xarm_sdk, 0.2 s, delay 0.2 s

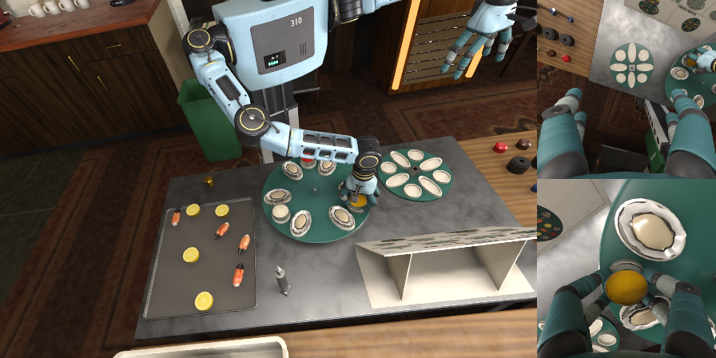R 486 45 83, 0 0 -100, -76 -65 0, 38, tips 19 -27 130, 19 27 131, -19 27 131, -19 -27 131. L 451 356 427, 0 0 -100, 0 -100 0, 112, tips 19 66 131, 19 -66 131, -19 -66 131, -19 66 131. Base. Camera 864 -310 824, -63 14 -77, 39 91 -15
right.set_servo_cartesian([486.1, 45.3, 83.0, 180.0, -0.1, -49.5])
right.set_gripper_position(288)
right.move_thumb(18.9, -26.6, 130.4)
right.move_index(18.6, 27.4, 130.5)
right.move_middle(-18.6, 27.0, 130.7)
right.move_ring(-18.6, -26.8, 130.6)
left.set_servo_cartesian([451.2, 355.8, 426.7, 180.0, 0.1, 0.0])
left.set_gripper_position(850)
left.move_thumb(18.6, 66.1, 131.0)
left.move_index(18.6, -66.1, 131.0)
left.move_middle(-18.6, -66.1, 131.0)
left.move_ring(-18.6, 66.1, 131.0)
base.move(0.0, 0.0, 0.0)

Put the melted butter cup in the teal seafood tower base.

right.set_servo_cartesian([485.9, 45.0, 82.3, 180.0, 0.0, -49.5])
right.set_gripper_position(435)
right.move_thumb(18.9, -36.9, 130.5)
right.move_index(18.6, 37.6, 130.6)
right.move_middle(-18.6, 37.0, 130.7)
right.move_ring(-18.6, -37.7, 130.7)
left.set_servo_cartesian([451.2, 355.5, 426.9, 180.0, 0.1, 0.0])
